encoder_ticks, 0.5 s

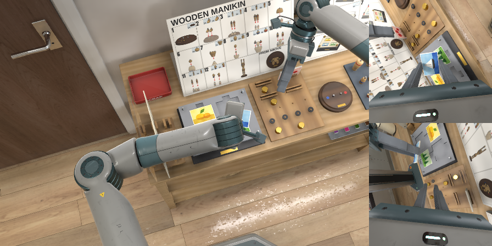R joints 87 35 -92 61 120 -100 -31, 651 -253 156, -43 34 -84, 73 -42 -54, 22. L joints 77 16 -86 111 52 -77 -23, 601 -90 121, 41 -31 -86, -77 39 -51, 55. Torso joints 668. Base. Camera 218 136 1233, 35 -5 -94, -28 -96 -5
3039,2444,999,2741,3409,915,1692,22,2920,2235,1065,3309,2635,1170,1785,55,668,0,0,2048

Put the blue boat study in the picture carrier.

3067,2479,942,2762,3150,1062,1356,22,2928,2230,1099,3155,2885,1009,1883,47,667,0,0,2048
